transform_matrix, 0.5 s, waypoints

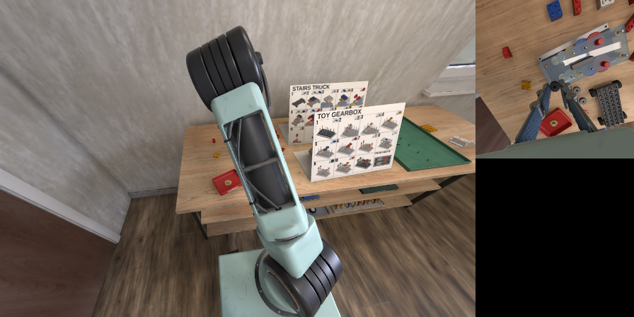R 572 52 101, 1 0 -100, -4 -100 0, 23. Base. Head -8 48. Camera -2 124 604, 66 -9 -74, -14 -99 0
matrix: 0.999 -0.045 0.008 0.572 -0.045 -0.999 0.001 0.052 0.008 -0.002 -1.000 0.101; gripper: 0.023
base: 0.000 0.000 0.000
head: -0.138 0.836

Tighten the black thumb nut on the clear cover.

matrix: 0.999 -0.041 0.008 0.572 -0.041 -0.999 0.001 0.052 0.008 -0.001 -1.000 0.101; gripper: 0.038
head: -0.136 0.834
